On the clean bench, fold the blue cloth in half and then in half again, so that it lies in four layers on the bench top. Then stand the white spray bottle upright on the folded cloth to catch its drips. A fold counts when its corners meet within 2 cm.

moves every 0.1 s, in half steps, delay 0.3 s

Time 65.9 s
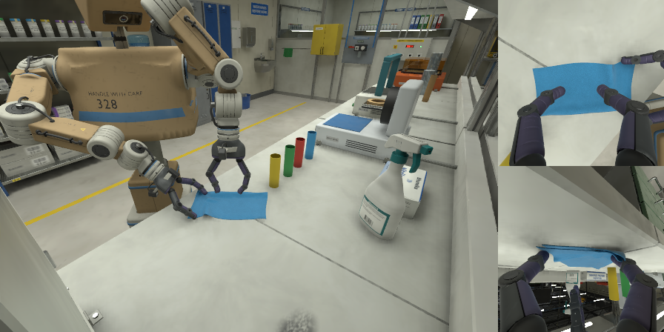C529 R460610390574567492511500599100t500441644i500557645e355546393 L485594385498598480400499507049t500533646i500467646e452484412

R498490506t500507501i500496501
R495480503t500508501i500491502
R490468502t500506501i500490502
R485462503t500504501i500492501
R482462503
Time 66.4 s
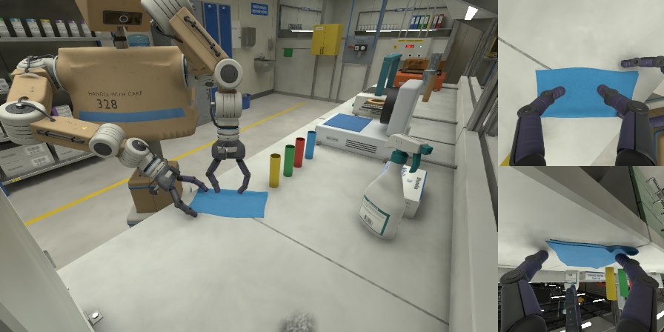C529 R460610391574567492511500599103t500442645i500561645e355546393 L485594385498598480400499507049t500533646i500467646e452484412

R487476502
hold
hold
hold
R483488504 L495506512502502501500
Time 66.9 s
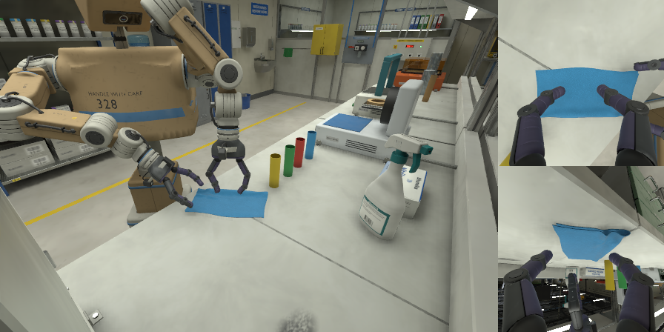C529 R457602392574567492511500599089t500447646i500553647e351542390 L485594385498598480400499507049t500533646i500467646e452484412

R464476506 L492514519503504500500e508506494
R447468507 L491518523504504498500e505508494
R435462508 L489520525504504498500
R424462509e430476477 L488524527506504500500
R417464511e425472480 L491524526507504498500
